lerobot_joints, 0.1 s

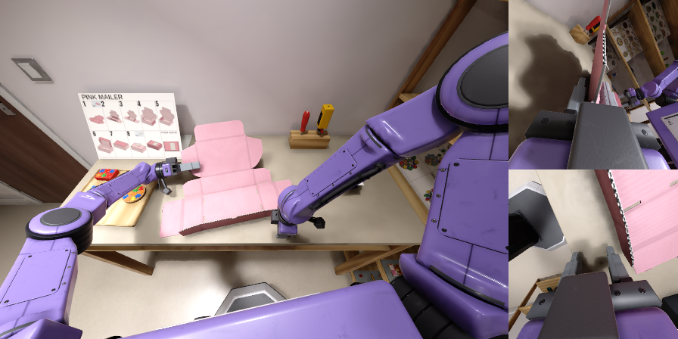R joints 144 14 25 141 -79 -28 27, 333 -142 36, 12 4 -99, 96 -24 10, 49. L joints 77 30 63 42 52 -93 -48, 631 140 86, 6 -100 -2, -70 -6 71, 29. Torso joints 707. Base. Camera 126 -13 618, 63 -11 -77, -17 -99 0
{"right_j1.pos": 144.1, "right_j2.pos": 14.4, "right_j3.pos": 24.8, "right_j4.pos": 140.7, "right_j5.pos": -79.0, "right_j6.pos": -28.2, "right_j7.pos": 26.8, "right_grip.pos": 52, "left_j1.pos": 77.4, "left_j2.pos": 30.3, "left_j3.pos": 62.9, "left_j4.pos": 42.4, "left_j5.pos": 52.3, "left_j6.pos": -93.3, "left_j7.pos": -47.7, "left_grip.pos": 31, "t1.pos": 706.6, "forward.pos": 0.0, "left.pos": 0.0, "turn_left.pos": 0.0}

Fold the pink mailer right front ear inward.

{"right_j1.pos": 143.4, "right_j2.pos": 15.7, "right_j3.pos": 24.7, "right_j4.pos": 140.3, "right_j5.pos": -77.5, "right_j6.pos": -30.5, "right_j7.pos": 17.3, "right_grip.pos": 56, "left_j1.pos": 77.1, "left_j2.pos": 29.2, "left_j3.pos": 63.1, "left_j4.pos": 41.9, "left_j5.pos": 52.6, "left_j6.pos": -93.0, "left_j7.pos": -47.8, "left_grip.pos": 31, "t1.pos": 706.6, "forward.pos": 0.0, "left.pos": 0.0, "turn_left.pos": 0.0}
